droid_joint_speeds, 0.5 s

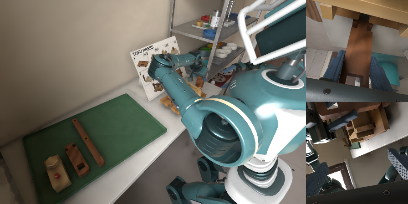R joints 132 118 -136 118 -40 68 -172, 317 -302 961, 27 91 -31, -6 -31 -95, 110. L joints 97 -8 -105 73 -71 39 169, 438 -246 931, 5 -61 -79, 100 7 0, 44. Torso joints 350. Base. Camera -54 525 1448, 59 -48 -64, -61 -79 3

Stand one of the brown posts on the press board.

[0.00, 0.00, 0.00, 0.00, 0.00, 0.00, 0.00, 0.00, -0.02, 0.00, -0.02, 0.01, -0.02, -0.02, 0.01, 0.69, 0.000, 0.000, 0.000, 0.000]
